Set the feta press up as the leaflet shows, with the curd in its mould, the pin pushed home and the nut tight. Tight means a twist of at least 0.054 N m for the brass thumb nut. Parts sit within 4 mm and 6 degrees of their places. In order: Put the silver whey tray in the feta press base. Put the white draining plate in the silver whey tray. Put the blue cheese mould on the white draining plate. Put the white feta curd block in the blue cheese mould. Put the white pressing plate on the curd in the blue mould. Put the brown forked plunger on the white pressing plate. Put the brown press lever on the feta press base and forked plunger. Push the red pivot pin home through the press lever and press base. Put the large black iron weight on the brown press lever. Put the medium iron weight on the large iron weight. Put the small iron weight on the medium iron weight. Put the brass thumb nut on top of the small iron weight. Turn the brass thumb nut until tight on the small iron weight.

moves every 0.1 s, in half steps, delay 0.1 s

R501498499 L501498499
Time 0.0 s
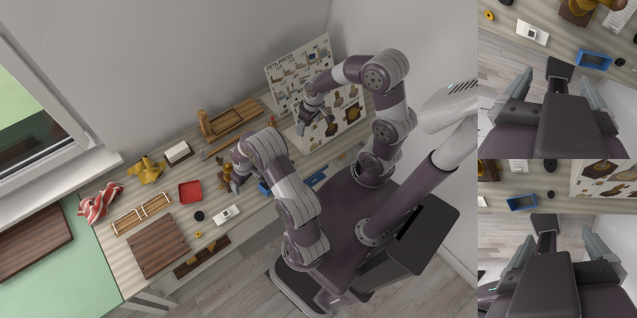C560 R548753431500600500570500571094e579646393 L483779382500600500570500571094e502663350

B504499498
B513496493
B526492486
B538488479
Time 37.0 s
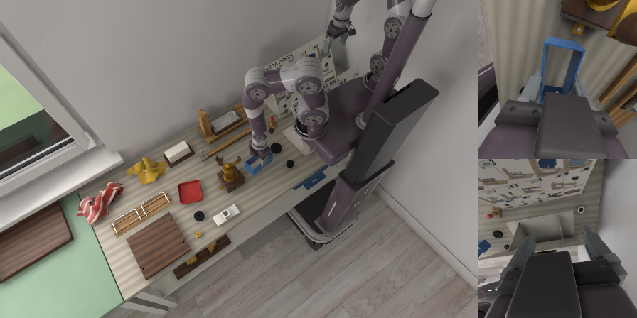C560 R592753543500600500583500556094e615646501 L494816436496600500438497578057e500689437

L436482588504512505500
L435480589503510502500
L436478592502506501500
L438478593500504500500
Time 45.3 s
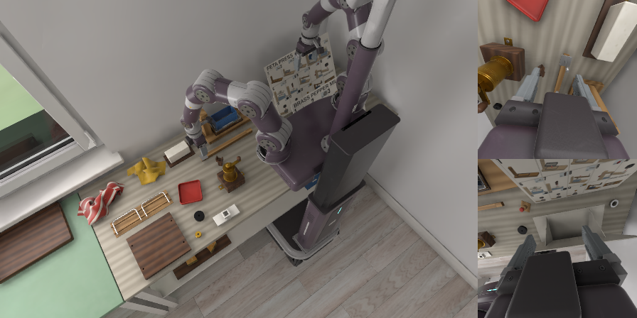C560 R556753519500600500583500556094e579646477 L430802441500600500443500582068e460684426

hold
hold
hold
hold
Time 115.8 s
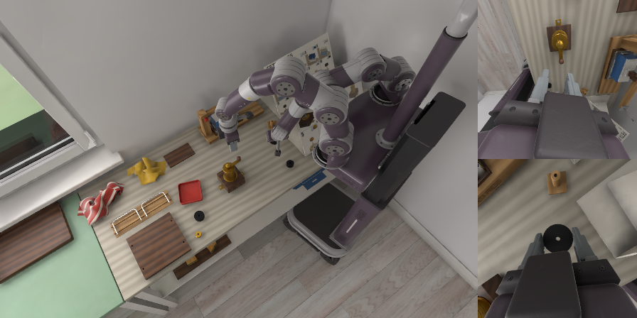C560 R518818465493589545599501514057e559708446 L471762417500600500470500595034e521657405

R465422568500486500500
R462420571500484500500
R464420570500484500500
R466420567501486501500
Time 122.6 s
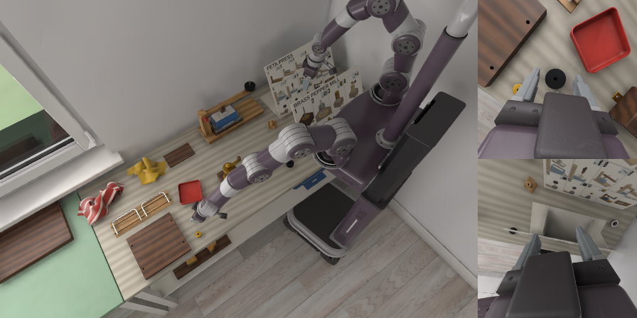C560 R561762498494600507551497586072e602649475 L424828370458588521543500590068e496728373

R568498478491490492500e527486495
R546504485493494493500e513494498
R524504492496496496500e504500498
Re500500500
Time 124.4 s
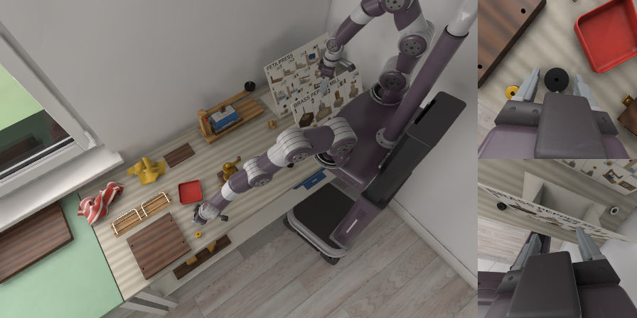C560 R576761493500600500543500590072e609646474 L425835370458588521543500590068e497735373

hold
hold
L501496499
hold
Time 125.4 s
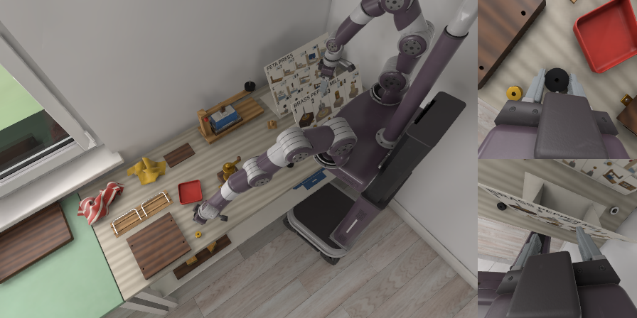C560 R576761493500600500543500590072e609646474 L424833370458588521544500590046e497735373

L503472500500500500500
hold
hold
hold
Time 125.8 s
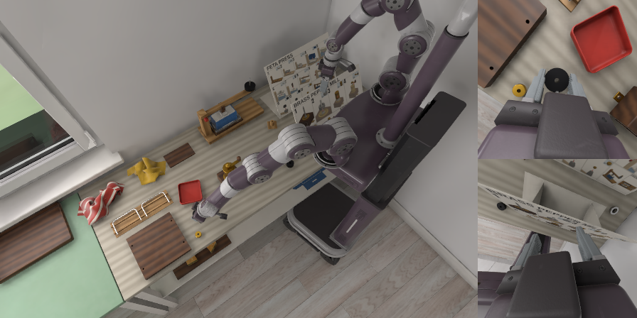C560 R576761493500600500543500590072e609646474 L424829370458588521544500590046e496729373

hold
R506500500
L503494500
hold
hold
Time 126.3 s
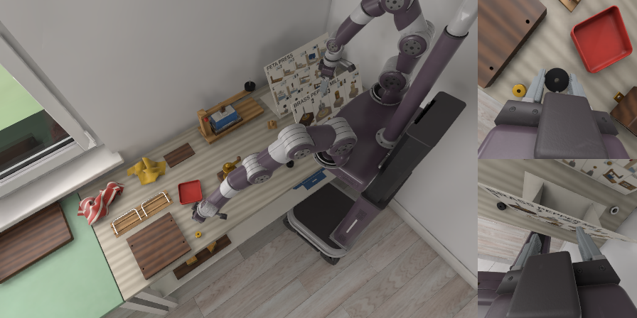C560 R576761493500600500543500590072e609646474 L424829370458588521544500590046e496729373

hold
L506478508
L509458519
R504498501 L515446540499500499500
L518442560498500496500
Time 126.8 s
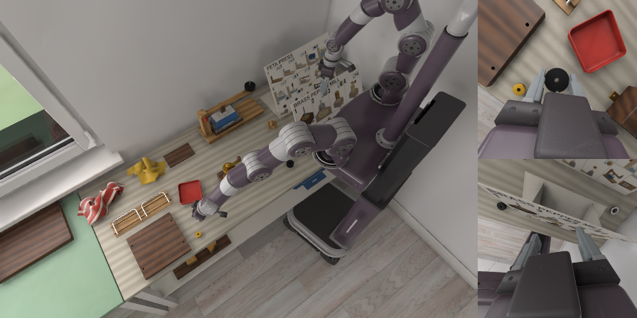C560 R576761493500600500543500590072e609646474 L425823373458588520543500590046e497721375

L521440578497500494500
L524440590498502493500
Re501500499 L527446598498502493500e496426558
L530452601498500493500
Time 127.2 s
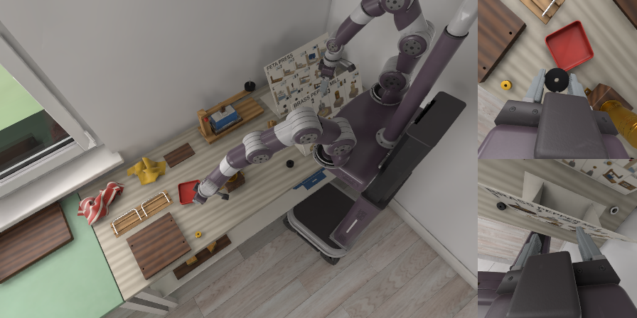C560 R576761493500600500543500590072e609646473 L429811390461590518543501590046e497705387

L533452600498500493500
L534452599497502492500
R503498500500500500500 L533452600497502492500
R503498500 L533456603498500493500
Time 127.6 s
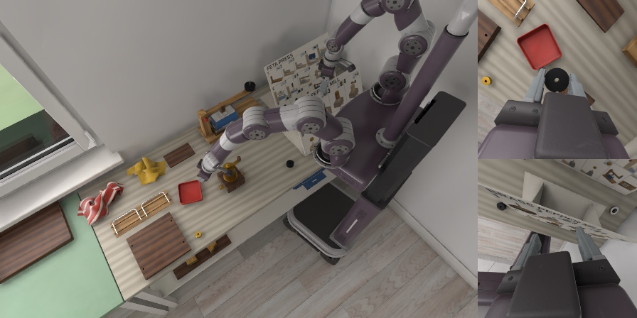C560 R576761493500600500543500590072e609646473 L435803409465592516544501590046e497694397

L534458602498500496500
L539460600498500496500
L543460601498502496500
L543458601498502496500
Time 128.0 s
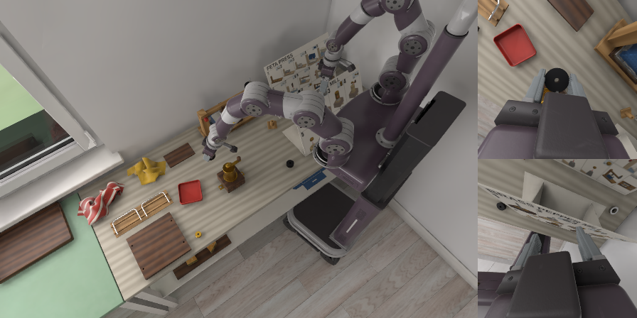C560 R576761493500600500543500590072e609646473 L442794431469594514543501590046e498683412

L544460603
L547464603
L549466604501500501500
L550468600503500503500
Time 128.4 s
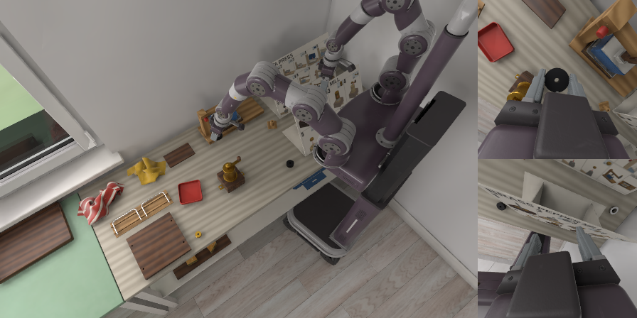C560 R576761493500600500543500590072e609646473 L452786455471595513544501590046e508676428

L550468597502500504500
L554466595502500504500
L554462598503502506500
L555464599505502507500
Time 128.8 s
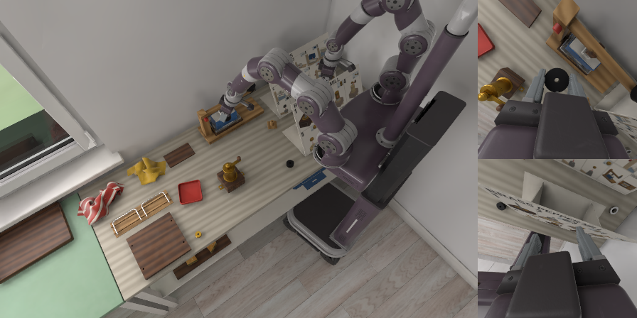C560 R576761493500600500543500590072e609646473 L463779477467593514543501590046e518673438

L554462598505500507500
L553462597505500507500
L555466597505502507500
L554470595505502507500
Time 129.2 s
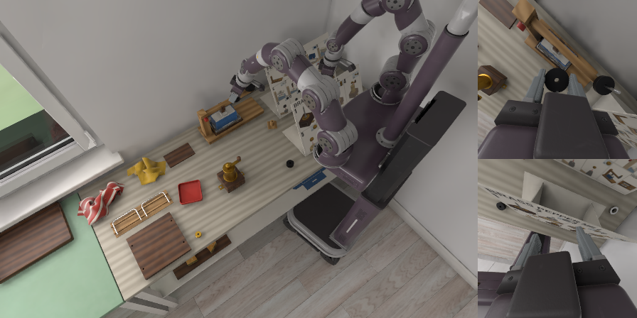C560 R576761493500600500543500590072e609646473 L473772496463592516543502590046e526673445

L552474591503500506500
L549478586503500506500
L542490573504502504500
L534502558504502504500
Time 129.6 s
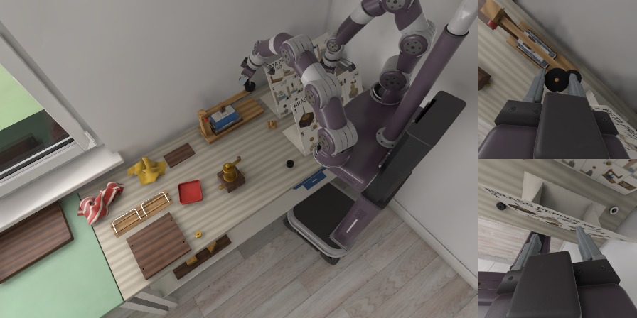C560 R576761493500600500543500590072e609646473 L485767518459589518544502590046e535679456

L521516536
L511520521503500503500
L505514507
hold
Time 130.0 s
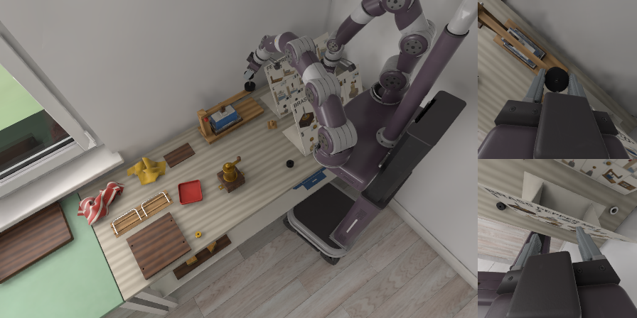C560 R576761493500600500543500590072e610646473 L489770526457588520544501590046e537684459

hold
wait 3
L500498497
hold
L501498496
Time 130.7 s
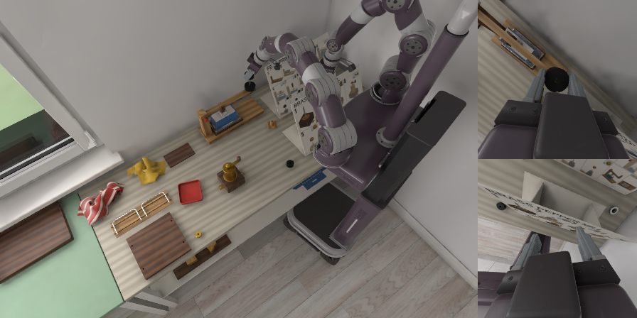C560 R576761493500600500543500590072e610646473 L489771526457588520544501590046e537684459

hold
hold
hold
L501500496
L503502494
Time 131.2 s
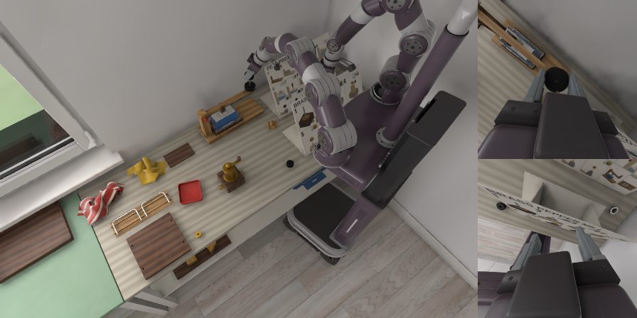C560 R576761493500600500543500590072e610646473 L489771526457588520544501590046e537684459

L503502494
L501504496
L500506497
L500506497
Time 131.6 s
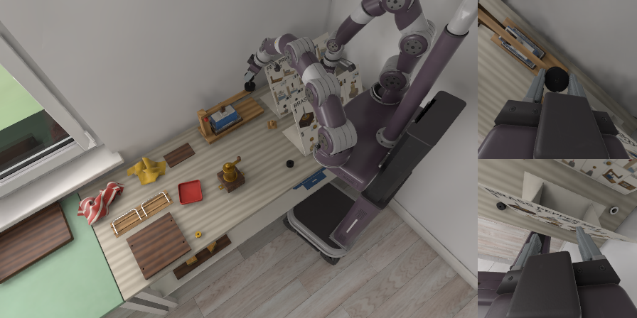C560 R576761493500600500543500590072e610646473 L489773525457588520544501590046e537685459

L501506499
L501508496
hold
L500498497
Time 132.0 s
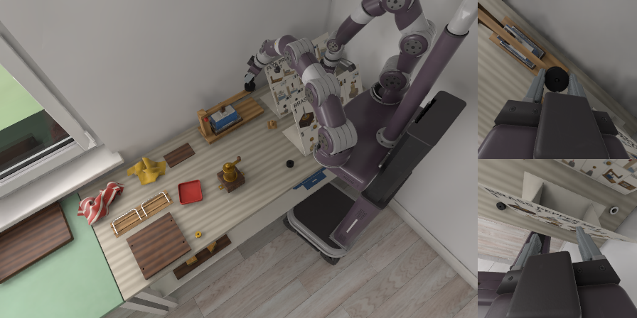C560 R576761493500600500543500590072e609646473 L489775525457588520544501590046e536686460

L500496497500500500500
hold
hold
L500518497
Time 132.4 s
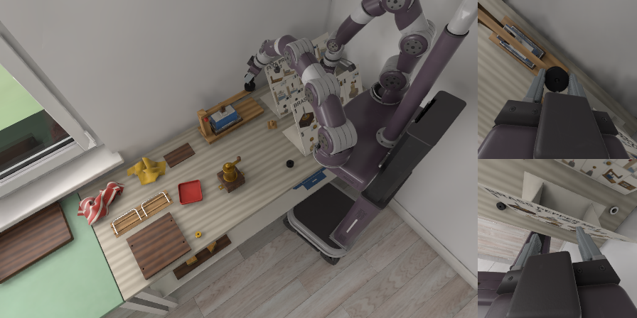C560 R576761493500600500543500590072e610646473 L489775525457588520544501590046e536686460

L499538499
L499542499
L500532497
L501522496
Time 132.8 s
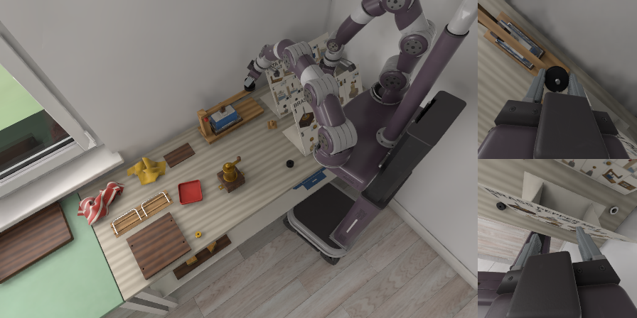C560 R576761493500600500543500590072e610646473 L489783525457588520544501590046e536692462

L501510496
L501504496
L500502497
L500502497
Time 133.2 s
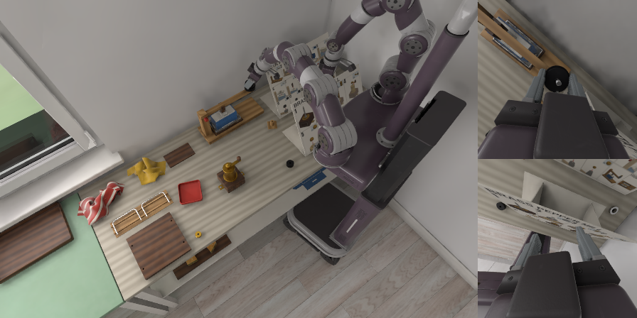C560 R576761493500600500543500590072e610646473 L489786525457588520544501590046e535694462

L500500497500500500516
hold
L500500497
hold
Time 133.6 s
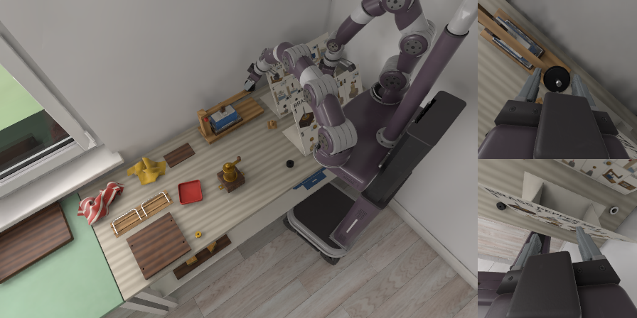C560 R576761493500600500543500590072e609646473 L489786525457588520544501590062e535694462

L501494499
L501478499
L501460499
L501442493500496494500
L502432486501492490500
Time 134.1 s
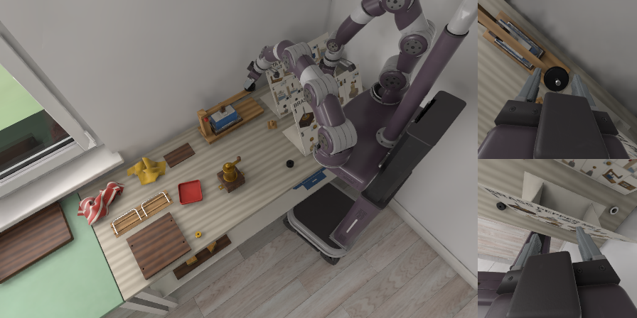C560 R576761493500600500543500590072e609646473 L489780525458588520544501590062e536688460

L509430476499490489500
L513432465498490487500
L512444451498490487500
R501498496 L511458437498488487500
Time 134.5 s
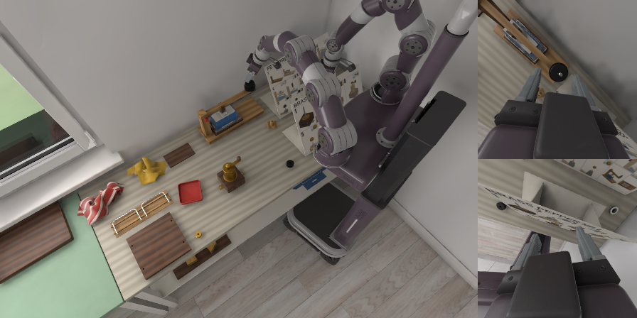C560 R576761493500600500543500590072e609646473 L490767521463591518538498592062e536679456

R492494485 L508472420498488487500
R482490470 L501480407498486485500
R467498453 L495486393496486483500
R456510438500500500503 L491490386496484483500
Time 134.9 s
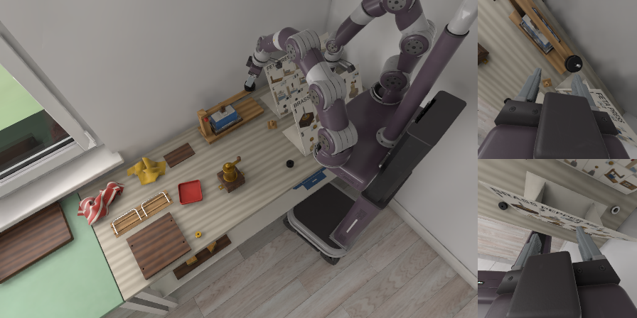C560 R574760489500600500543500590072e608646471 L492760502472595514528494596062e535664443

R444522425 L489496384496484483500
R437530418499500501494 L491498386495484485500
R434538418 L489500387494484483500
R435542419499500501497 L488498392494484483500
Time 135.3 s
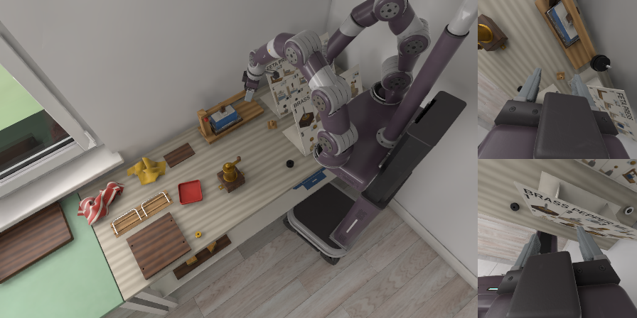C560 R561766473501600501543499590069e595651466 L489760478482598509516494598062e533657430

R435546419 L489500390494484486500
R437552424497500503497 L492502390494484486500
R442558428 L494500391492484485500
R446566434 L492500396492484485500
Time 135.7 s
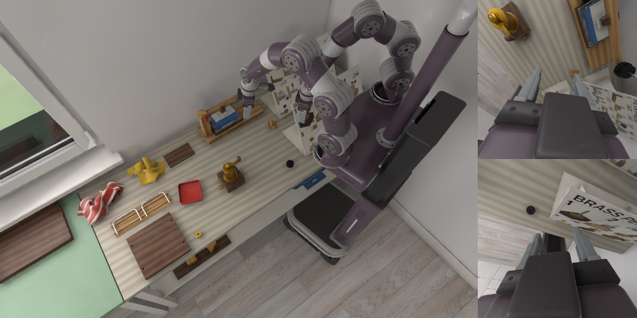C560 R549775458501600501543499590063e584658459 L487760458490599505506495600062e530654422

R456576438 L496502407492486488500
R469586442499498501495 L499502418494488492500
R482596446 L500504438496490496500
R491602451499500504500 L501506455
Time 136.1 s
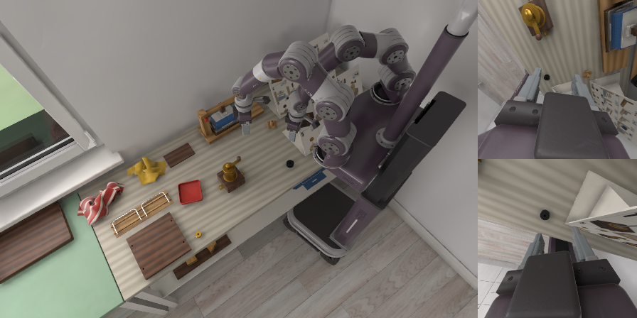C560 R539792445502600501543499590058e571673450 L485760438499600501495499600062e528653414

R495604461 L502506477497496500500
R499604472
R501596482 L503498500
R502582486e475572486 Le500502500
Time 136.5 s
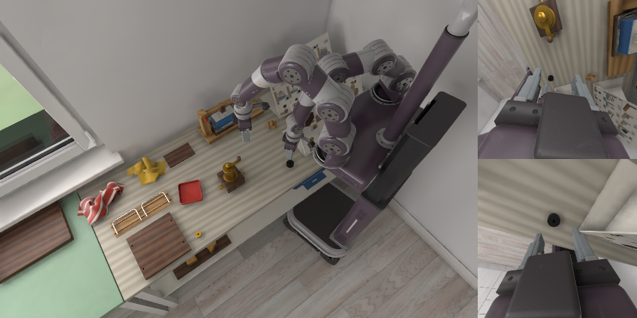C560 R537814436501600501543499590058e562693443 L485762432500600500492500600062e527653411

R504562493
R506544497499500501500
R504522498
hold
